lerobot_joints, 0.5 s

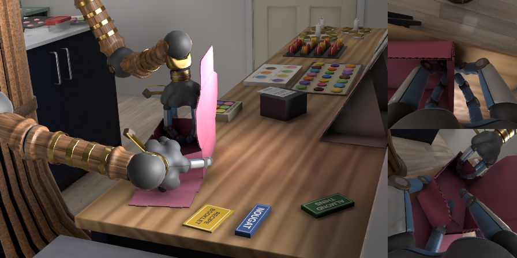R joints 43 33 -57 60 97 -97 -12, 632 -131 837, -24 91 -33, 97 26 0, 155, tips 0 -78 179, 32 6 190, 2 96 181, -10 5 183. L joints 38 21 -68 106 20 -108 5, 585 80 820, 7 -2 -100, -84 53 -7, 17, tips 0 22 175, 17 -1 173, 2 -15 173, -17 2 173. Torso joints 417. Base. Camera 1238 -1339 1411, -38 86 -34, 92 39 -5
{"right_j1.pos": 43.3, "right_j2.pos": 33.4, "right_j3.pos": -57.2, "right_j4.pos": 59.9, "right_j5.pos": 97.1, "right_j6.pos": -96.9, "right_j7.pos": -12.2, "right_grip.pos": 79, "right_thumb_x.pos": 0.0, "right_thumb_y.pos": -78.3, "right_thumb_z.pos": 178.9, "right_index_x.pos": 31.7, "right_index_y.pos": 5.7, "right_index_z.pos": 190.0, "right_middle_x.pos": 1.5, "right_middle_y.pos": 96.4, "right_middle_z.pos": 180.5, "right_ring_x.pos": -9.6, "right_ring_y.pos": 4.8, "right_ring_z.pos": 182.7, "left_j1.pos": 37.8, "left_j2.pos": 20.9, "left_j3.pos": -68.4, "left_j4.pos": 105.8, "left_j5.pos": 19.6, "left_j6.pos": -108.4, "left_j7.pos": 4.8, "left_grip.pos": 9, "left_thumb_x.pos": 0.0, "left_thumb_y.pos": 21.6, "left_thumb_z.pos": 174.8, "left_index_x.pos": 17.3, "left_index_y.pos": -1.2, "left_index_z.pos": 173.2, "left_middle_x.pos": 2.3, "left_middle_y.pos": -15.5, "left_middle_z.pos": 173.1, "left_ring_x.pos": -16.8, "left_ring_y.pos": 2.2, "left_ring_z.pos": 173.1, "t1.pos": 416.7, "forward.pos": 0.0, "left.pos": 0.0, "turn_left.pos": 0.0}

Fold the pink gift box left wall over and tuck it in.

{"right_j1.pos": 42.2, "right_j2.pos": 33.4, "right_j3.pos": -56.5, "right_j4.pos": 57.1, "right_j5.pos": 98.6, "right_j6.pos": -97.0, "right_j7.pos": -14.0, "right_grip.pos": 71, "right_thumb_x.pos": 0.0, "right_thumb_y.pos": -48.8, "right_thumb_z.pos": 175.3, "right_index_x.pos": 31.6, "right_index_y.pos": 5.8, "right_index_z.pos": 189.9, "right_middle_x.pos": 1.4, "right_middle_y.pos": 88.7, "right_middle_z.pos": 182.1, "right_ring_x.pos": -20.0, "right_ring_y.pos": -5.6, "right_ring_z.pos": 186.3, "left_j1.pos": 37.5, "left_j2.pos": 21.2, "left_j3.pos": -68.1, "left_j4.pos": 106.1, "left_j5.pos": 19.9, "left_j6.pos": -109.0, "left_j7.pos": 5.1, "left_grip.pos": 9, "left_thumb_x.pos": 0.0, "left_thumb_y.pos": 23.1, "left_thumb_z.pos": 176.3, "left_index_x.pos": 19.6, "left_index_y.pos": 0.0, "left_index_z.pos": 175.6, "left_middle_x.pos": 0.1, "left_middle_y.pos": -18.3, "left_middle_z.pos": 175.7, "left_ring_x.pos": -19.7, "left_ring_y.pos": 0.3, "left_ring_z.pos": 175.6, "t1.pos": 416.0, "forward.pos": -0.1, "left.pos": 0.0, "turn_left.pos": 0.0}
